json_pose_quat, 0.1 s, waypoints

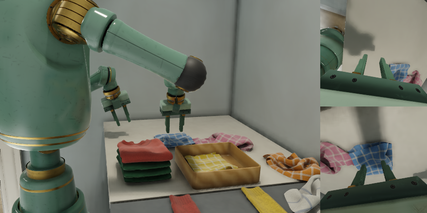R 461 -133 866, 12 18 -98, -91 42 -4, 43. L 344 68 870, 33 -3 -94, 86 -39 32, 36. Base. Camera -233 -977 1222, 58 78 -24, 81 -59 1
{"right": {"position": [0.461, -0.133, 0.866], "rotation": [0.100, -0.539, 0.835, 0.043], "gripper": 0.043}, "left": {"position": [0.344, 0.068, 0.870], "rotation": [0.107, 0.822, 0.543, 0.132], "gripper": 0.036}, "base": [0.000, 0.000, 0.000]}

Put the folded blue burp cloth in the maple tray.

{"right": {"position": [0.435, -0.093, 0.854], "rotation": [0.053, -0.543, 0.838, -0.002]}}
